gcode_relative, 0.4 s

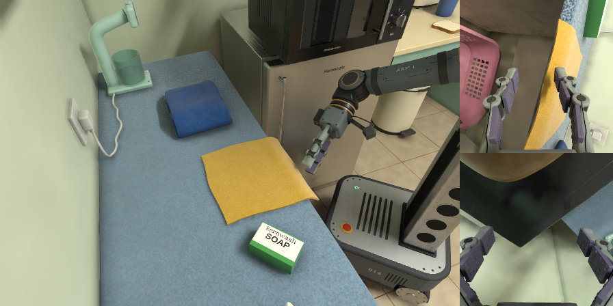R 665 -217 346, 12 0 -99, 0 100 0, 106. L 304 361 -6, 19 83 -53, 12 51 85, 50. Camera 232 881 533, 36 -62 -70, -89 -45 -6

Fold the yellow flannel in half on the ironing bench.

T1 G91 G1 X0.0 Y0.0 Z0.0 A0.0 B0.0 C0.0 S106.0
T2 G91 G1 X33.0 Y14.5 Z0.2 A0.0 B0.0 C0.0 S54.7
